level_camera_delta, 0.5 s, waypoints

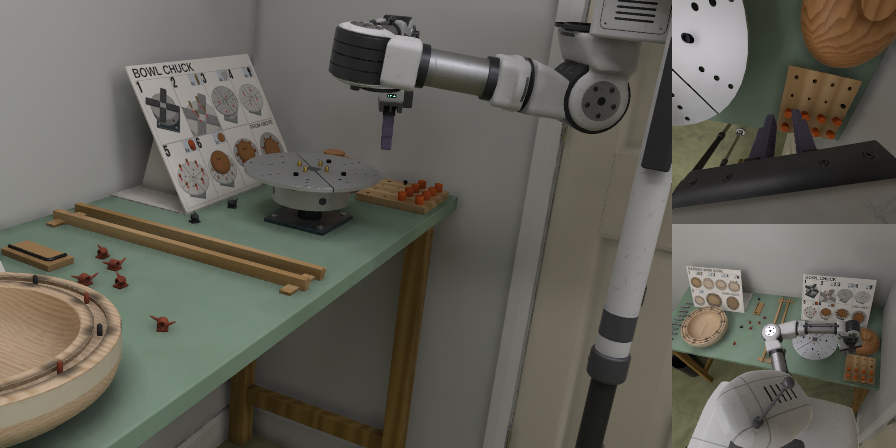R 132 329 1527, 1 100 1, 4 -1 100, 23. Base. Camera 468, 3 32 95, 100 -8 0

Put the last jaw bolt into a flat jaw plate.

R539506573498427500500
